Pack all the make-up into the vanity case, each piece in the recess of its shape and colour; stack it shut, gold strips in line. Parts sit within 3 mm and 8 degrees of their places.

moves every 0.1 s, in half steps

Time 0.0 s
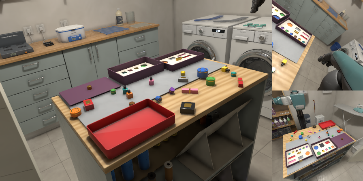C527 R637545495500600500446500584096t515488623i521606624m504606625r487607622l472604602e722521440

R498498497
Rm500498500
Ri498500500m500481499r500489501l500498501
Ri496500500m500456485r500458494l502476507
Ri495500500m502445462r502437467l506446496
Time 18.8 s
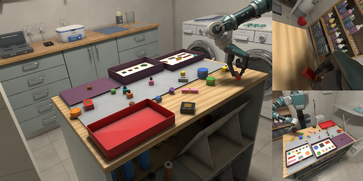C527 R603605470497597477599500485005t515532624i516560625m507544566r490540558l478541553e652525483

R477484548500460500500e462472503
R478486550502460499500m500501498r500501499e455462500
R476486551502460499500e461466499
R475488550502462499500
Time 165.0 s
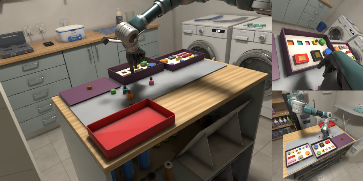C527 R487593477500600504513496599037t515511624i515583625m506544574r490541566l479539560e551513488

R491504442500462500500
R491506442500462500500
R491508442503462501500
R491508442503462501500
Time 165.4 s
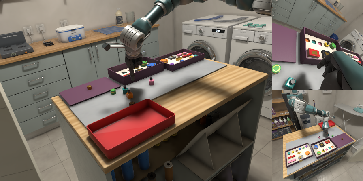C527 R485595465499600505486495599037t515511624i515583625m506544574r490541566l479539560e548513486

R491510442503462501500e491512494
R492512443503462501500e492514495
R491514446500464500500
R491514449500466500500
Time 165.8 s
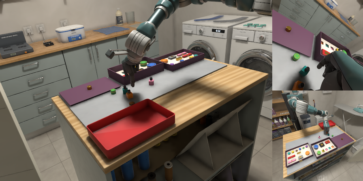C527 R483597454498600506461494592037t515511624i515583625m506544574r490541566l479539560e546515484

R493518459501472502500
R497518469501478502500
R500520481500486500500
R502518492
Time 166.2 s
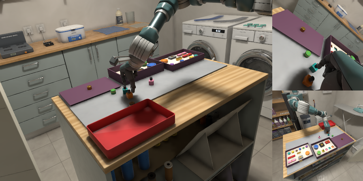C527 R482601448497600506448493585037t515511624i515583625m506544574r490541566l479539560e543516482

R502512499500498500500
hold
hold
hold
Rt500505500i500495500
